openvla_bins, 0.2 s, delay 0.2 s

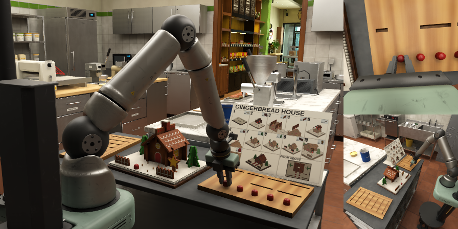R 197 244 1223, 20 87 46, 81 13 -58, 20. Base. Camera 525, 1 -98 -20

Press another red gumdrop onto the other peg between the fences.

106 109 133 128 128 128 0 128 128 128
